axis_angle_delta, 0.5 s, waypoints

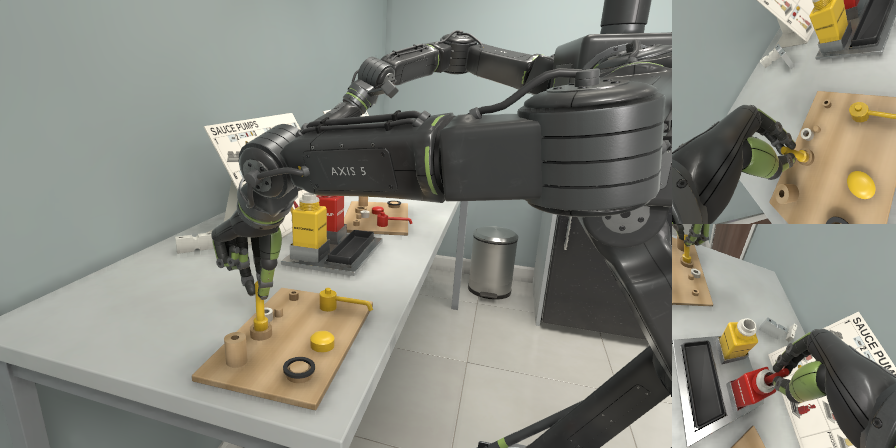R 536 -65 185, 6 3 -100, 77 64 7, 5, tips 15 37 124, 24 55 125, 6 59 125, -10 43 56, -22 42 51. L 505 361 89, 0 0 -100, -76 65 0, 3, tips 15 -36 124, 24 -53 126, 6 -54 125, -10 -40 59, -21 -40 54. Base. Camera 232 896 372, 27 -91 -31, -96 -29 0

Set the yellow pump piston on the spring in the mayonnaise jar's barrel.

right position: 0.0 -0.1 1.3; rotation: -0.80 0.59 -0.06 0.1; gripper: 2.9; thumb: 0.0 -1.2 0.0; index: 0.0 1.4 0.0; middle: 0.0 1.1 0.0; ring: 0.0 -0.1 0.4; little: 0.0 -0.2 0.4
left position: -0.1 -0.1 4.0; rotation: 0.25 -0.03 0.97 0.3; gripper: 0.0; thumb: 0.1 -1.1 -0.3; index: -0.1 0.4 -0.2; middle: 0.0 0.6 -0.2; ring: -0.1 -0.2 -0.3; little: 0.0 -0.2 -0.3
base: 0.0 0.1 0.0
